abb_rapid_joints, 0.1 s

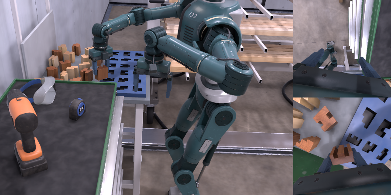R joints 72 24 -79 81 -107 91 110, 515 -99 93, 0 0 -100, -81 -58 0, 57. L joints 109 88 -96 133 -81 99 -65, 300 340 233, 0 0 -100, 94 -34 0, 110. Torso joints 461. Base. Camera 408 1358 825, -7 -85 -52, -100 6 4
T_ROB_R: MoveAbsJ [72.3,23.7,-78.8,81.3,-106.7,91.1,110.0], vmax, fine, tool0;
T_ROB_R: g_MoveTo 57.5;
T_ROB_L: MoveAbsJ [108.7,88.1,-96.2,133.1,-80.9,98.5,-64.5], vmax, fine, tool0;
T_ROB_L: g_MoveTo 110.0;
Set_torso [460.5];
Set_base [0.0,0.0,0.0];

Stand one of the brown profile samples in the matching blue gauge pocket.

T_ROB_R: MoveAbsJ [71.2,25.9,-78.0,84.1,-107.3,91.6,119.4], vmax, fine, tool0;
T_ROB_R: g_MoveTo 52.6;
